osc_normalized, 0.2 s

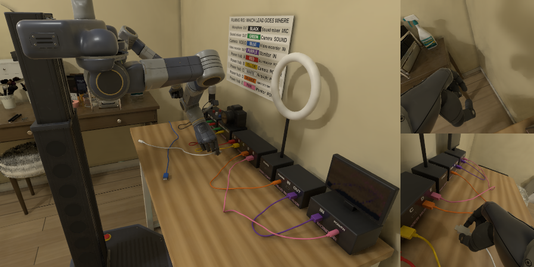R 465 -46 53, 35 -1 -94, -1 -100 1, 6, tips 17 31 124, 16 60 125, 7 45 62, -10 43 56, -22 42 51. L 457 543 102, 32 3 -95, 9 -100 0, 9, tips 17 -30 107, 17 -65 108, 7 -43 74, -10 -40 66, -21 -39 60. Base. Camera 131 -900 567, 27 87 -43, 96 -29 0

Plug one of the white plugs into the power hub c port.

[0.097, 0.002, -0.013, -0.002, -0.013, 0.024, 1.00, 0.000, 0.000, 0.000, 0.000, 0.000, 0.000, 0.000, 0.000, 0.000, 0.000, 0.000, 0.000, 0.000, 0.000, 0.000, 0.000, 0.000, 0.000, 0.000, 0.000, 0.000, 0.80, 0.000, 0.000, 0.000, 0.000, 0.000, 0.000, 0.000, 0.000, 0.000, 0.000, 0.000, 0.000, 0.000, 0.000, 0.000, 0.000, 0.000, 0.000]
